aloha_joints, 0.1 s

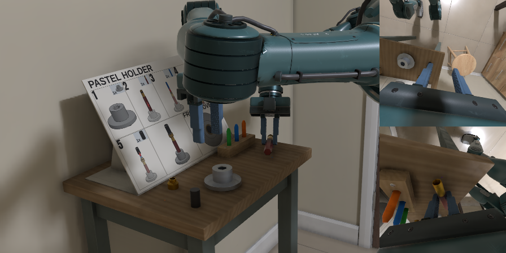R joints 76 62 -99 100 -70 60 103, 411 -227 32, -12 48 -87, -97 -23 0, 19. L joints 98 55 -90 119 -83 94 -127, 391 209 202, 0 0 -100, 19 98 0, 48. Torso joints 385. Base. Camera 29 966 484, 44 -84 -31, -89 -45 -6
[1.710, 0.953, -1.564, 2.073, -1.443, 1.638, -2.210, 0.43, 1.324, 1.083, -1.727, 1.740, -1.215, 1.043, 1.798, 0.18, 0.385, 0.000, 0.000, 0.000]

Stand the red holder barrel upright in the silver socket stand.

[1.710, 0.953, -1.564, 2.073, -1.444, 1.638, -2.211, 0.43, 1.346, 1.094, -1.716, 1.762, -1.210, 1.067, 1.819, 0.10, 0.385, 0.000, 0.000, 0.000]
